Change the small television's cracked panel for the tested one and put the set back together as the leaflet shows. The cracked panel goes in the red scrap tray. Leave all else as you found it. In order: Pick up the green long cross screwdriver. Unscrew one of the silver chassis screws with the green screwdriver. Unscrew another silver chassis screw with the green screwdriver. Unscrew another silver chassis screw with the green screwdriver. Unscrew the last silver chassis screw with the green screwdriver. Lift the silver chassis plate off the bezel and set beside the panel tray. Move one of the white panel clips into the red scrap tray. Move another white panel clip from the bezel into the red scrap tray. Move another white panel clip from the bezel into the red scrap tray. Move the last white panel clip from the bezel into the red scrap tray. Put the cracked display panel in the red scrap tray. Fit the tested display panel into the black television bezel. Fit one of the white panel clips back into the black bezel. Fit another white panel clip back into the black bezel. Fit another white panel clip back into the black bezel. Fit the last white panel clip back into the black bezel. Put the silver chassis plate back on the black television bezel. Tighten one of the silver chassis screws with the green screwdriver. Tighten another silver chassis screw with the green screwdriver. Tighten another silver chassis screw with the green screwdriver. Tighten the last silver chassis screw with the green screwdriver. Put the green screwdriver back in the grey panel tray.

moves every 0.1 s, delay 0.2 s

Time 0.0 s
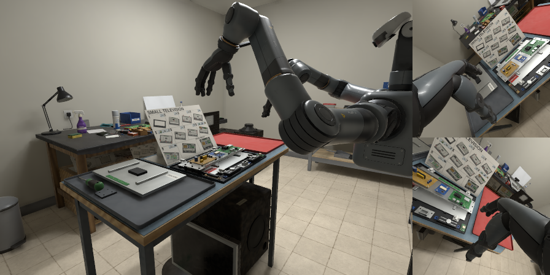C512 R582531523499600500433499574096t517487622i529606624m506607625r482607621e674501550 L508500439501600501568500426096t517513622i529394623m506393625r482393621e550517365

hold
B500500502
B500500508
B501500518
B502500528
L499500498 B502500536
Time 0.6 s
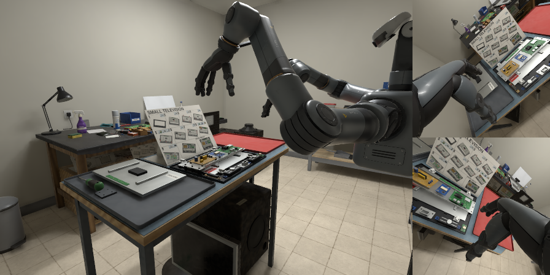C512 R581531522499600500432499573096t517487622i529606624m506607625r482607621e673501550 L508500437501600501569500427096t517513622i529394623m506393625r482393621e550517364

R499500499 B502500543
B503500550
R500499499 L501500499 B504500556
B504500561
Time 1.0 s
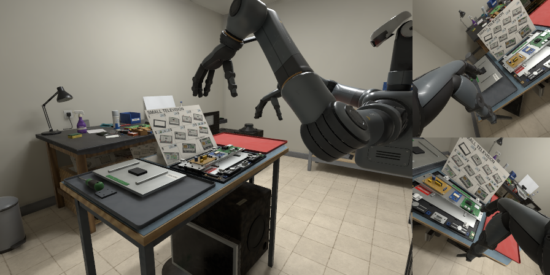C512 R570531512499600500424499565096t517487622i529606624m506607625r482607621e660501551 L507500419501600501577500436096t517513622i529394623m506393625r482393621e557517353

B504500567
R500500499 L500500499 B504500572
B504500577
B504500580
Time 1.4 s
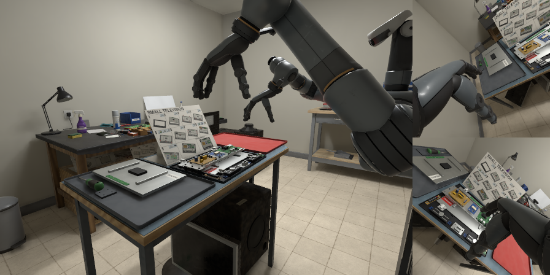C512 R554531494499600500413499549096t517487622i529606624m506607625r482607621e636501549 L510501390501600501587500451096t517513622i529394623m506393625r482393621e571518336

R500500499 L501499499 B505500582
B505500582
B505500583
B505501582
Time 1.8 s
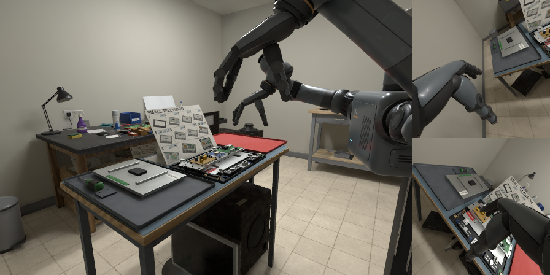C512 R540531466499600499404499527096t517487622i529606624m506607625r482607621e607501540 L523500355500600501596500474096t517513622i529394623m506393625r482393621e594518318

B505501581
B504501578
B504501574
B504501569
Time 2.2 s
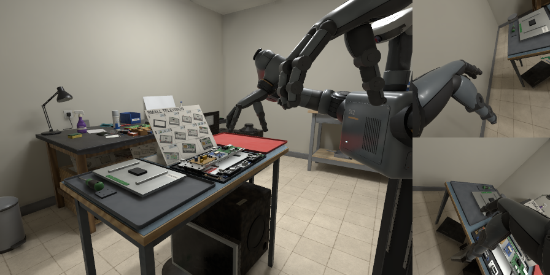C512 R532531436499600499400499503096t517487622i529606624m506607625r482607621e579501524 L543500324500600501600500498096t517513622i529394623m506393625r482393621e621518305

L500500501 B504500564
R500500501 B503500558
B503500552
B503500545
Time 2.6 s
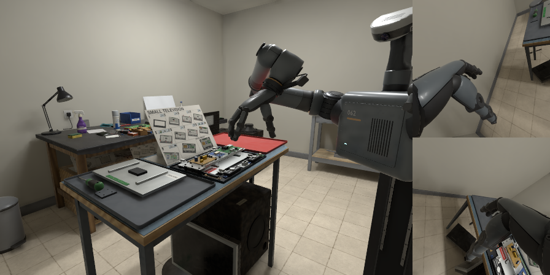C512 R533531410500600499402499482096t517487622i529606624m506607625r482607621e559501504 L566500302500600501598500519096t517513622i529394623m506393625r482393621e647518300

L499499501 B502500537
R499500502 B501500529
B501500520
B501500512
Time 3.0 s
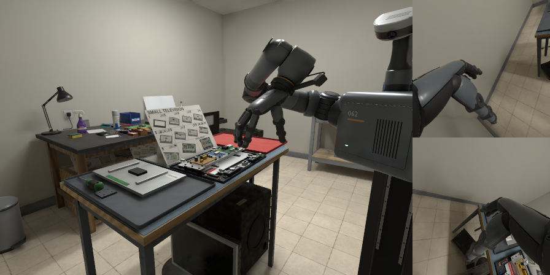C512 R535531393500600499405499470096t517487622i529606624m506607625r482607621e549501490 L582501291500600501595500531096t517513622i529394623m506393625r482393621e664518300

R500500501 L499500502 B502500504
B511500500
R499500501 B526500499
B541500499
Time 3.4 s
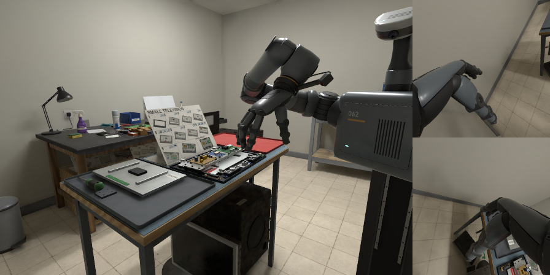C512 R536531390499600499406499467096t517487622i529606624m506607625r482607621e546501485 L586500289499600501594500534096t517513622i529394623m506393625r482393621e670517300

B550500498
B554500498
B551500499
B543500499
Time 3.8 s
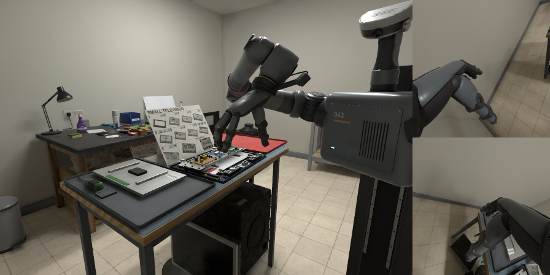C512 R518531384500600499406499467096t517487622i529606624m506607625r482607621e531501480 L567501283500600501594500534096t517513622i529394623m506393625r482393621e654517295

B530500500
L504498501 B515500500
B503500497
B499500490
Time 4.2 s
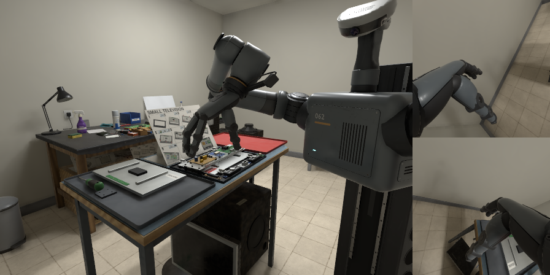C512 R501531379500600499406500467096t517487622i529606623m506607625r482607621e514501474 L550501278500600501594499534096t517513622i529394623m506393625r482393621e636517288

B500500480
L498500501 B502500469
R496502501 B503500460
L496501501 B503500453
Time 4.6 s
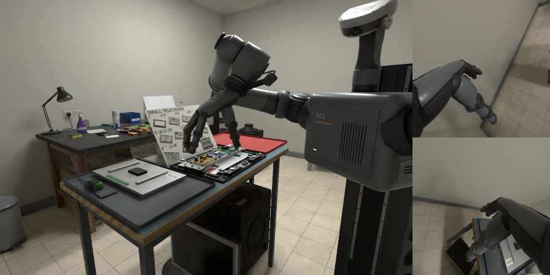C512 R502530384499600499404499471096t517487622i529606623m506607625r482607621e514501477 L547500281499600501595500530096t517513622i529394623m506393625r482393621e632517288

B503500447
B504500441
L501499501 B504500434
R499501501 B504500429
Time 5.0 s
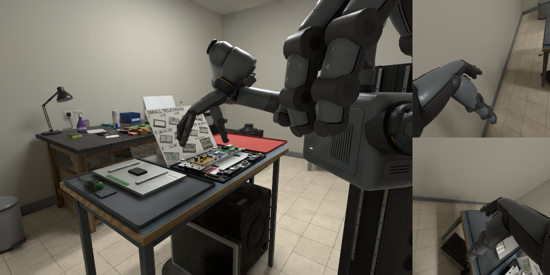C512 R496531402499600499401499485096t517487622i529606623m506607625r482607621e522501491 L525500293500600501599500516096t517513622i529394623m506393625r482393621e613517287

B505500424
B505500421
L500499501 B505500419
B505500418
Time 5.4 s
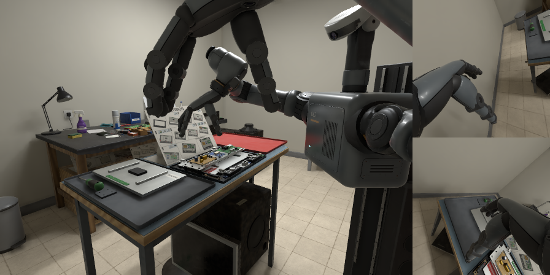C512 R493531429499600499400499507096t517487622i529606623m506607625r482607621e538501510 L498501317500600501600500494096t517513622i529394623m506393625r482393621e583517292

B505500418
B505500419
B505500420
B505500423
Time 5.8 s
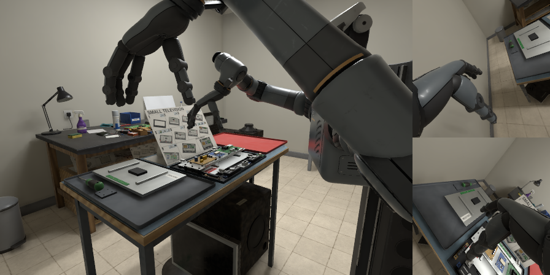C512 R498531460499600499405499531096t517487622i529606623m506607625r482607621e561501528 L474500350500600501595500470096t517513622i529394623m506393625r482393621e552517305

B505500428
L501500500 B505500433
B504500438
L501500499 B503500445
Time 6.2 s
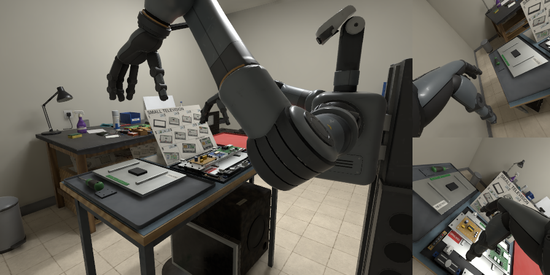C512 R508531487499600500414499552096t517487622i529606623m506607625r482607621e586501538 L461500385501600501586500449096t517513622i529394623m506393625r482393621e525517324

B503500453
R500499499 B503500462
B502500470
L499500498 B502500478
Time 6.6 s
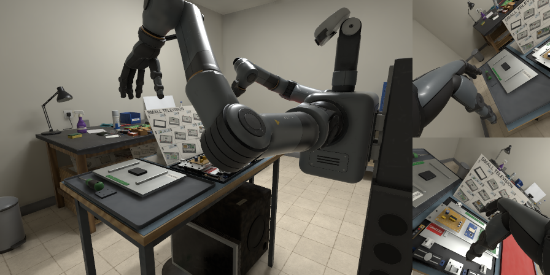C512 R519531504499600500424499565096t517487622i529606623m506607625r482607621e605501542 L457500411501600501577500436096t517513622i529394623m506393625r482393621e509517341

B501500487
R499500499
hold
hold
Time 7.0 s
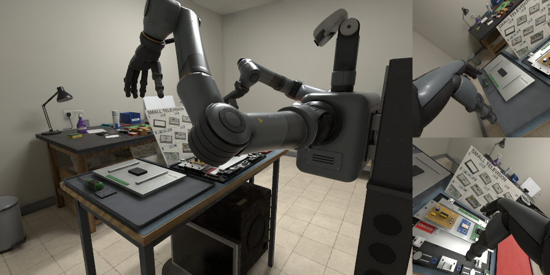C512 R524531510499600500428499569096t517487622i529606623m506607625r482607621e613501543 L456500420501600500573500431096t517513622i529394623m506393625r482393621e503517349

L500500499
R501500500
hold
hold
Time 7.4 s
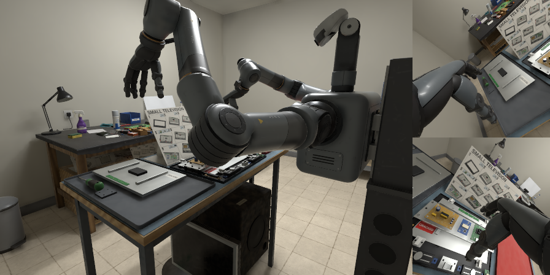C512 R523531509499600500428499569096t517487622i529606623m506607625r482607621e613501543 L456501419501600501573500432096t517513622i529394623m506393625r482393621e503517349

hold
Re497509501
R500500500e492522501
Re488529500
Re488531499
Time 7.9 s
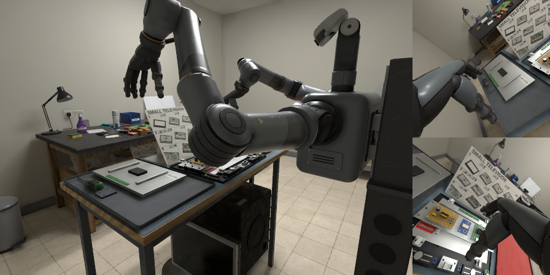C512 R524531509499600500428499569096t517487622i529606623m506607625r482607621e612502543 L456500419501600501573500432096t517513622i529394623m506393625r482393621e503517349

Re487530498
R504500502e495523499 L499502500500498500500t500496501i500504501m500505500r500505500
R510500508500499500500e511506504 L495505502501495500500t500490502i499510501m500511500r501511500
R518500516500497500500e528492510 L490510505502491500500t500489501i499511501m500512500r501512500
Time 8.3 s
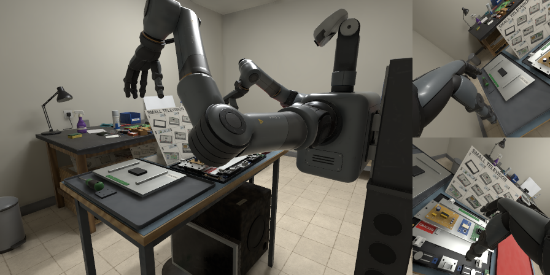C512 R523531509499600500428500569096t517487622i529606623m506607625r482607621e608516543 L456501419501600501573500432096t517513622i529394623m506393625r482393621e503517349

R525501522500496500500e538493511 L485513507502487500500t500488501i499512500m500512500r501512500
R530502525500496500500 L482515508502485501500t500489500i499512500m500512500r501512500
R531502525500496500500 L481516508503485501500t500492500i499506500m500507500r501506500
R531501525500496500500 L481517508503485501500t500491500i500504500m500502500r501506500
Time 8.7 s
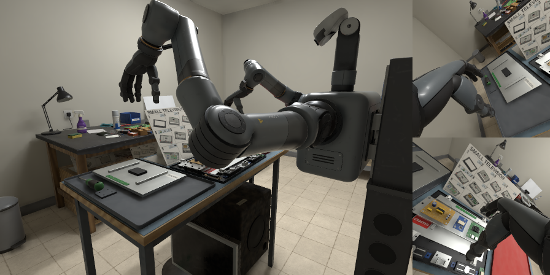C512 R531531515499600500425499566096t517487622i529606623m506607625r482607621e618516546 L451505421501600503581501442079t517501624i528406625m506405625r483406621e503518349

R531500524500496499500 L481519507503484500500t500499500m500501500r500501500
R531499524500496499500 L481519508503484500500t500499500r500504500
R530501525500496500500 L481518509503484501500t500487499i499508500m500506500r500502500
R530502526500496500500 L481518509503485501500t500499500i500502500m500502500
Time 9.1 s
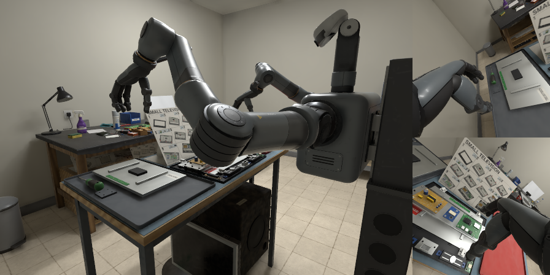C512 R544531526499600500421499562096t517487622i529606623m506607625r482607621e638517548 L443512425499600507593503462062t517491624i527414625m506412625r484414621e504517349

R531501528499496500500 L481518508503485501500t500495500i500504500m500502500
R531501528499496500500e544496484 L480519507503484501500t500505500i500498500
R531502526500496499500e541492481 L480518508503484501500m500501500
R531502525500496499500e540488478 L481517508503484501500e489504513
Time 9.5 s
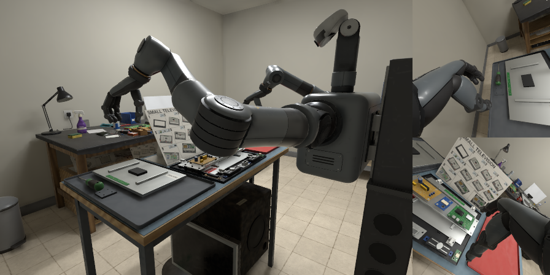C512 R558532538498600500417499556096t517487622i529606623m506607625r482607621e659516544 L434520429497599511599505486054t517487624i527418625m506416625r484416621e503512350

R530500524500496500500e534493479 L482518508503485500500
R530500523500495500500e524511485 L482518508503485500500
R532503522500496499500e517529490 L480519508503484501500
R529504521500497499500 L479517510503484501500
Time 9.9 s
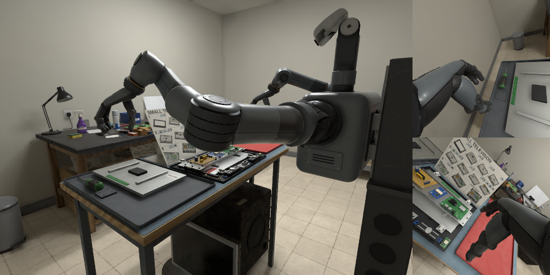C512 R571532549498600500414499551096t517487622i529606623m506607625r482607621e676512535 L426528432494599514599505510057t517490624i527417625m506416625r484416621e499513355

R518503514 L480517510502485501500
L485514507502488501500
L493507503501494501500
L498501500500498500500
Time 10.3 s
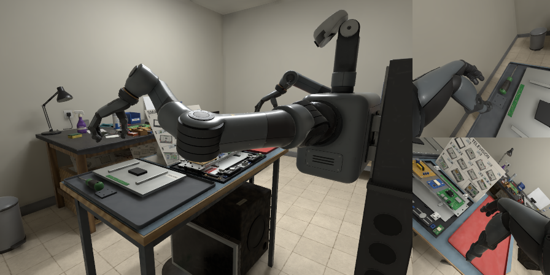C512 R582533557498600500411499546096t517487622i529606623m506607625r482607621e682523531 L417536437490598516594505533057t517490624i527417625m506416625r484416621e493521366

R501500499
hold
L498502501500499501500
L493507503501496501500
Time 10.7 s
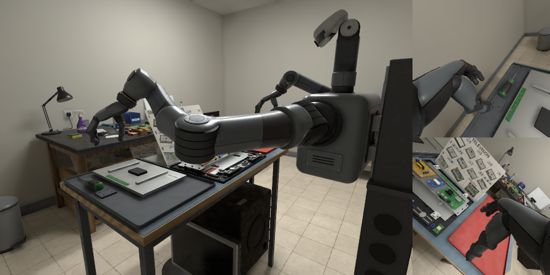C512 R582533557499600500411499546096t517487622i529606623m506607625r482607621e682523531 L415538437489598516592504539057t517490624i527417625m506416625r484416621e492523369

L487513505502492500500
L483518507502489500500
L481523509502487500500
L481524509502486500500e495508525
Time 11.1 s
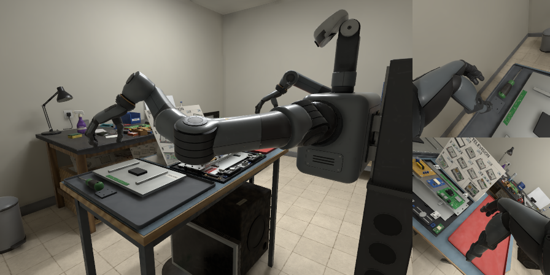C512 R583533557499600500411499546096t517487622i529606623m506607625r482607621e682523531 L412540439487598517589504545057t517490624i527417625m506416625r484416621e491525372

L481524509503486501500
L481524509503486501500
L480524509502486501500
L480523509502487501500
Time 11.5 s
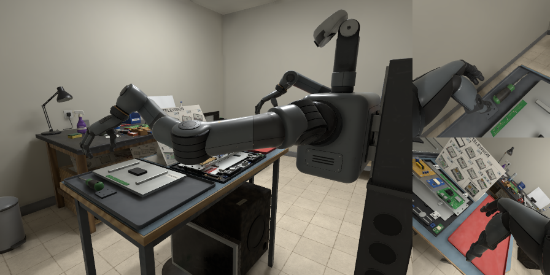C512 R582533557499600500411499546096t517487622i529606623m506607625r482607621e682523531 L403551443484597517578502562057t517490624i527417625m506416625r484416621e488529383

L483520508502489501500
L487514506502492501500
L492508503501495501500
hold
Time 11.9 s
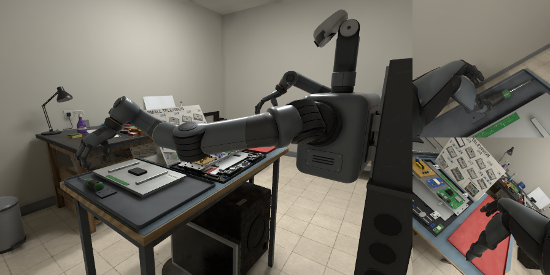C512 R582533557499600500411499546096t517487622i529606623m506607625r482607621e682523531 L394561447480597517565500576057t517490624i527417625m506416625r484416621e488531398

L500500500500500500500
L500500500
hold
hold
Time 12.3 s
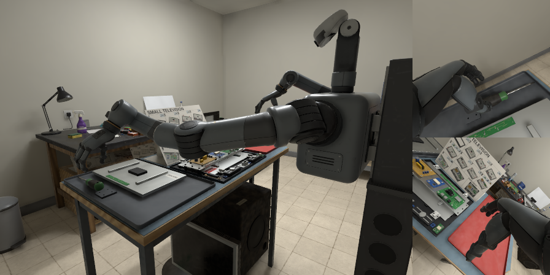C512 R582533557499600500411499546096t517487622i529606623m506607625r482607621e682523531 L392563447479596517562500579057t517490624i527417625m506416625r484416621e488531402

L500504500t500495500i500505500m500505500r500505500
L500508501499500499500
L499513502498501498500r500505500
L499516503498501498500t500492500i500504500
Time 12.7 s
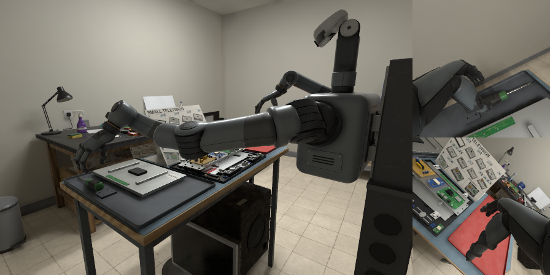C512 R582533557499600500411499546096t517487622i529606623m506607625r482607621e682523531 L392564447479596516562500579053t517488624i527419625m506419625r484418621e488532402

L500518503498501498500t500499500i500501500m500501500
L500516502498501498500t500495500i500504500m500503500
L500513501499501498500t500502500i500499500m500501500
L500511501t500502500
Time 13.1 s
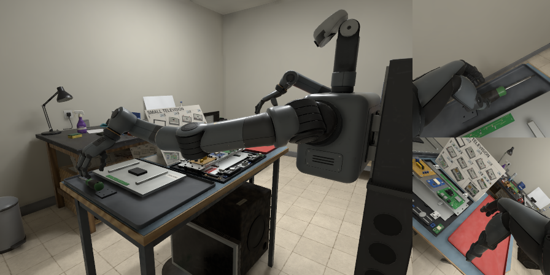C512 R582533557499600500411499546096t517487622i529606623m506607625r482607621e682523531 L392571449483598514563500578044t517483624i526423625m506421625r485421621e489533406

L500511501m500499500
L500511501
L500510501
L500509500
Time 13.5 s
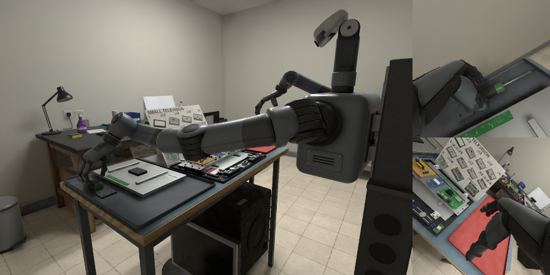C512 R582533557499600500411499546096t517487622i529606623m506607625r482607621e682523531 L392576449484598513563500577045t517484624i526422625m506422625r485421621e489535408

L500508500
L500508500
L500506500
L500504500
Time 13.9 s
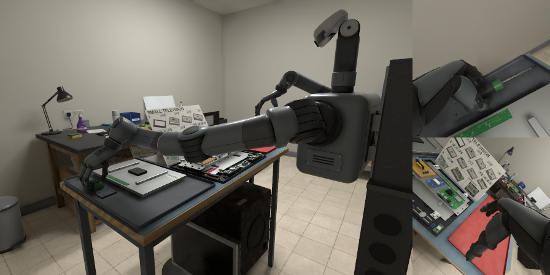C512 R582533557499600500411499546096t517487622i529606623m506607625r482607621e682523531 L392580449484598513563500577046t517485624i526422625m506422625r485421621e490536409

L500502500
hold
hold
Lt500497500i500503500m500503500r500503500
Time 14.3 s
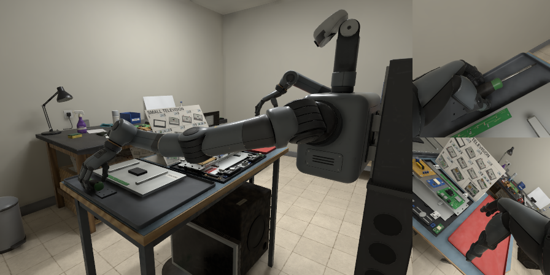C512 R582533557499600500411499546096t517487622i529606623m506607625r482607621e682523531 L392582449484598513563500577046t517485624i526422625m506422625r485421621e490537409

Lt500495500i500505500m500505500r500505500
Lt500495500m500505500r500505500
Lt500495500i499505500m500505500r500505500
Lt500496500i499505500m500505500r500505500
Lt500496500i499506500m500505500r500505500
Lt500496500i499506500m500505500r500505500
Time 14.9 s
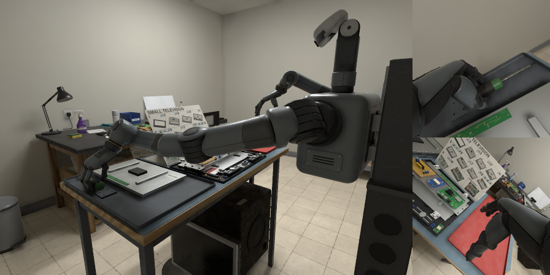C512 R582533557499600500411499546096t517487622i529606623m506607625r482607621e682523531 L392582449484598513563500577036t517480624i526427625m506427625r485427621e490537409

Lt500496500i499506500m500505500r500505500
Lt500499500i500502500m500501500r501507500
L500500500t501485496i499508497m500504498
Lt503471491i499515495m500507497
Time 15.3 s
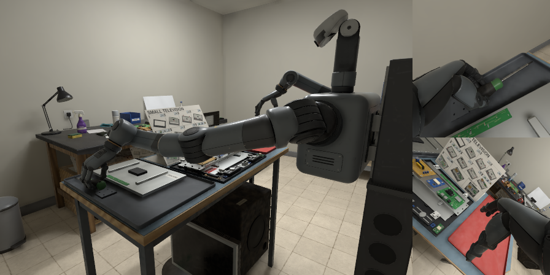C512 R582533557499600500411499546096t517487622i529606623m506607625r482607621e682523531 L392582449484598513563500577028t517477624i525432625m506432625r486433621e490537409

Lt504462485i498521492m500510496
Lt504465486m500511496r500506498
R500499500 Lt504464485i498522492m500513495r501507497
R500496500e500497500 L500497500e499493501
